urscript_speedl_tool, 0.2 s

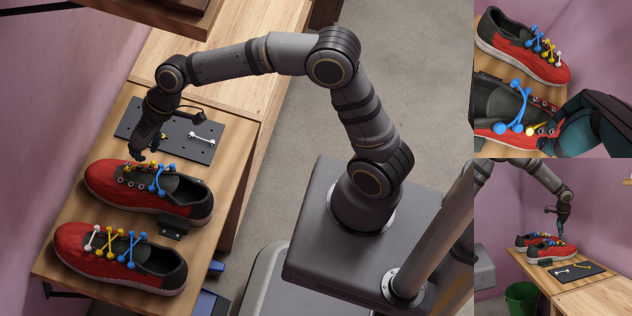R -34 1395 899, 12 98 15, -72 19 -66, 7, tips 12 26 104, 13 54 105, 5 37 62. Base. Camera 1515, 9 84 54, 99 -11 0

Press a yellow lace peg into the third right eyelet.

speedl(in_tool([-0.014, -0.013, 0.001, 0.05, 0.29, 1.10]), a=5)
rq_move(233)
set_thumb([0.000, 0.000, 0.000])
set_index([0.000, 0.000, 0.000])
set_middle([0.000, 0.000, 0.000])
set_base([0.000, 0.000, 0.00])
